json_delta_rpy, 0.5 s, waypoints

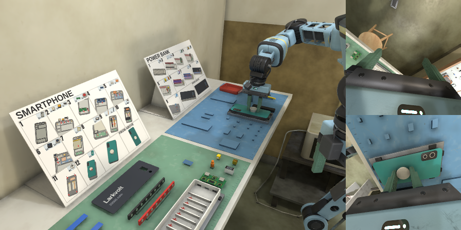R 365 -319 861, 0 0 -100, 94 -35 0, 32. L 289 390 1041, 0 0 -100, -25 97 0, 110. Base. Camera 529 855 1418, 16 -87 -46, -98 -17 0

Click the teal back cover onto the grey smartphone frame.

{"right": {"position": {"x": -0.7, "y": -1.1, "z": -7.7}, "grip": 0.22}, "left": {"position": {"x": 1.2, "y": 0.0, "z": -0.1}, "rotation": {"roll": -0.2, "pitch": 0.1, "yaw": -0.7}}, "base": {"forward": -0.1, "left": -0.4, "turn_left": 0.0}}
